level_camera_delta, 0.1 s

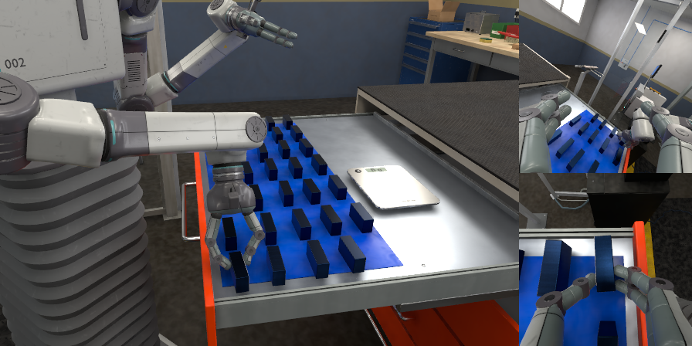R -41 484 600, 10 89 -44, -98 0 -22, 21, tips 0 -19 145, 12 19 146, -12 19 146. L 34 121 992, 56 10 -82, -73 -39 -56, 100, tips 0 60 146, 12 -57 147, -12 -57 147. Camera 514, 0 45 89, 100 -1 0

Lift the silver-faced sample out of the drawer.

R500500500500500500482t500526487i500480492m500480492 L504505496504505498486t500495500i500511500m500511500
